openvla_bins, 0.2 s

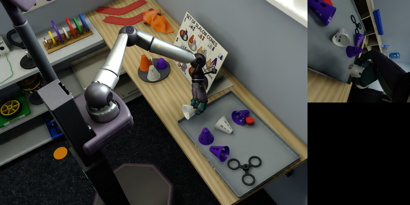R 208 31 1679, -29 74 60, 39 67 -63, 41, tips 15 12 125, 24 66 125, 7 70 125, -10 41 62, -21 40 55. Base. Camera 1434, -16 -63 -76

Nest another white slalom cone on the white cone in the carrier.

118 113 134 135 135 105 70 128 128 128 128 128 128 128 128 128 128 128 128 128 128 128 128 128 128
